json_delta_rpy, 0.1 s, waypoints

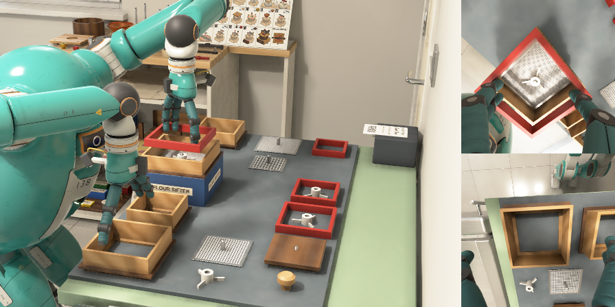R 369 -319 92, 0 0 -100, 0 100 0, 126, tips 0 -100 127, 12 100 130, -12 100 130. L 377 2 154, 0 0 -100, 70 -71 0, 107, tips 0 59 147, 12 -64 149, -12 -65 147. Base. Camera 832 -1354 688, -23 90 -38, 97 25 1

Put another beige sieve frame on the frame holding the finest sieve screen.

{"right": {"position": {"x": 1.9, "y": -0.9, "z": -23.3}, "thumb": {"thumb_x": 0.0, "thumb_y": 15.7, "thumb_z": 12.8}, "index": {"index_x": 0.0, "index_y": -15.4, "index_z": 9.9}, "middle": {"middle_x": 0.0, "middle_y": -16.9, "middle_z": 11.5}}, "left": {"position": {"x": -0.9, "y": -1.8, "z": -10.9}, "rotation": {"roll": -0.6, "pitch": 1.9, "yaw": -0.2}, "grip": 1.00, "thumb": {"thumb_x": 0.0, "thumb_y": 17.4, "thumb_z": -5.0}, "index": {"index_x": 0.0, "index_y": -17.5, "index_z": -6.4}, "middle": {"middle_x": 0.0, "middle_y": -12.3, "middle_z": -4.0}}, "base": {"forward": -0.1, "left": 0.0, "turn_left": 0.0}}
